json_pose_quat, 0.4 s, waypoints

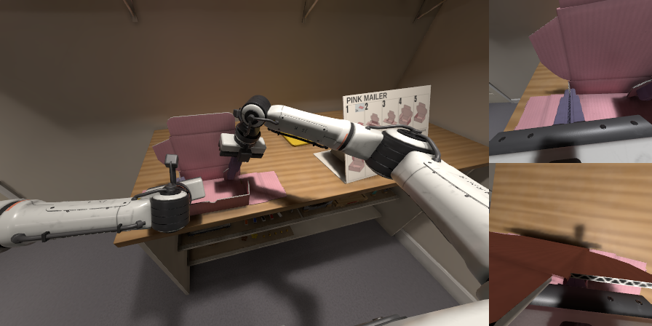R 561 -75 859, 20 25 -95, 0 -97 -26, 0. L 563 91 867, 83 10 -54, 11 -99 -2, 2. Base. Head -14 40. Camera 150 -20 1259, 74 -19 -64, -25 -97 0
{"right": {"position": [0.561, -0.075, 0.859], "rotation": [0.129, -0.986, 0.011, -0.101], "gripper": 0.000}, "left": {"position": [0.563, 0.091, 0.867], "rotation": [0.035, -0.877, -0.042, -0.478], "gripper": 0.002}, "base": [0.000, 0.000, 0.000], "head": [-0.249, 0.701]}

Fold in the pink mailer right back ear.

{"right": {"position": [0.550, -0.098, 0.859], "rotation": [0.131, -0.986, 0.012, -0.103]}, "left": {"position": [0.563, 0.089, 0.854], "rotation": [0.046, -0.884, -0.028, -0.465], "gripper": 0.000}}
